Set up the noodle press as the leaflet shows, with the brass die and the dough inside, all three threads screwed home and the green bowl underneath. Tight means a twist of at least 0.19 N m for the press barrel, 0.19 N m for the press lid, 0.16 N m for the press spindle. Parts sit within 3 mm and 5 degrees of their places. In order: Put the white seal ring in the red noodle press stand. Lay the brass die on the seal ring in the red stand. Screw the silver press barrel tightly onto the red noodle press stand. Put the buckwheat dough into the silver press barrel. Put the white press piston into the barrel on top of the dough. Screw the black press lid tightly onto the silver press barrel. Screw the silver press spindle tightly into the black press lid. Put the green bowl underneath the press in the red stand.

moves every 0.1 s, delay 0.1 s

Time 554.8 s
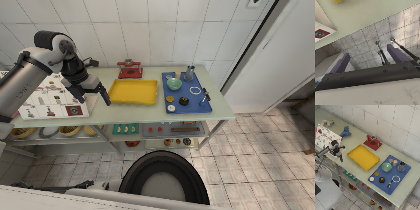C550 R432590327500600500599500489110e413560243

hold
R500498500
R500491500e500491500
R500482500e500482500
R500474500e500475500
R500472500e500474501
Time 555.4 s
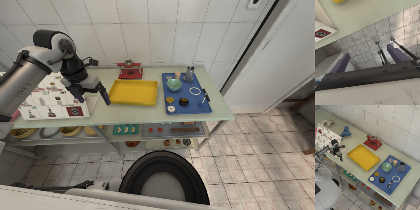C550 R432590327500600500599500489110e413558243

R500472500e500474501
R500474500e500475500
R500477500e500477500
R500482500e500480499
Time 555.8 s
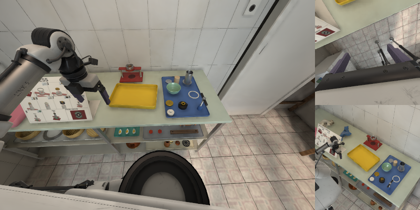C550 R432589327500600500599500489110e413558243

R500490500e499486499
hold
hold
hold
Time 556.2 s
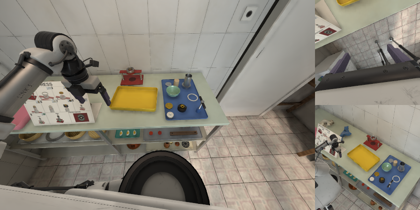C550 R432591327500600500599500489110e413561243

hold
hold
B501501500
B507504503
B518509506
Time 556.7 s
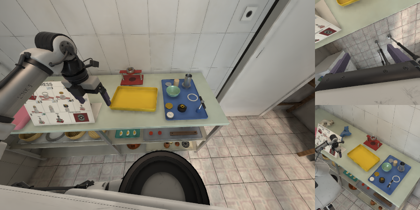C550 R432591327500600500599500489110e412561243

B530516511
B540522514
B548527517
B555530519
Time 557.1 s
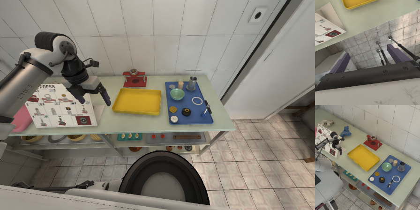C550 R432591327500600500599500489110e411561245

B559532521
B561533522
B560533522
B557532521
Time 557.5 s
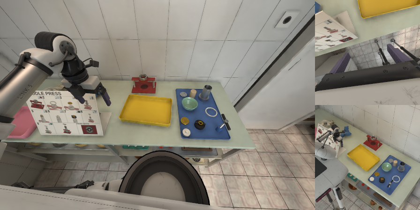C550 R432591327500600500599500489110e411560245

B552528519
B544524516
B535519513
B525514509
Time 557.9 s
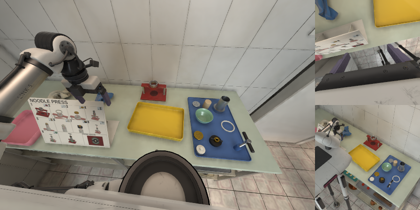C550 R432591327500600500599500489110e412560244

B513507505
hold
hold
hold
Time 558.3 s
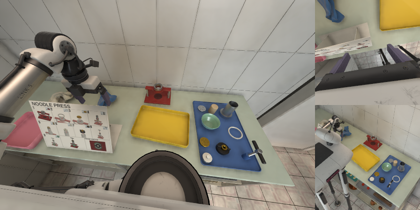C550 R432591327500600500599500489110e413560243

hold
hold
hold
hold
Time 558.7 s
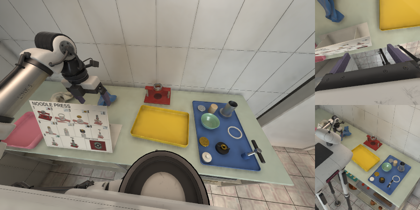C550 R432591327500600500599500489110e413560243

hold
R501500500
R507497500500501500500e503488499
R517495500500503500494e506476497
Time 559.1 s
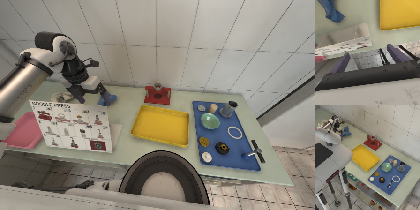C550 R432591327500600500599500489110e413559243

R534503500500505500500e509468497
R549513500500508500500e506478504
R559520500500509500504e502491514
R563522501500510499500
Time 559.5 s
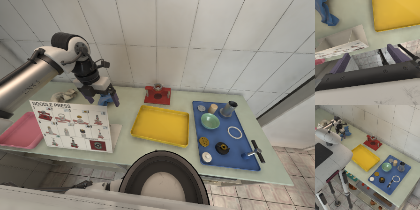C550 R447593327499600500598501480106e415550245

R565523501500510499500
R566523501500511499500
R567522501500511499500
R567522501500510499500
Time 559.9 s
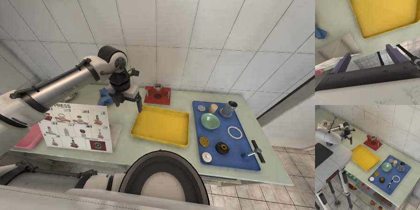C550 R473602327500600500594500467104e416551260

R566522500500510500500e513496556
R565522500500510500500e519494559
R565522500500510499500e526495562
R566522501500510499500e532497565
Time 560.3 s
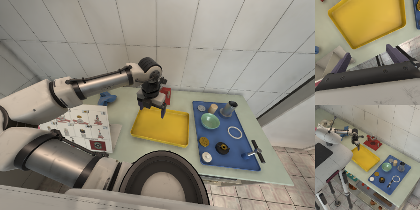C550 R499611327499600500589500454104e423549284

R566522501500511499500e539499565
R566522501501511500500e545501564
R566522500501510499500e550504560
R567522500500510499500e556506557
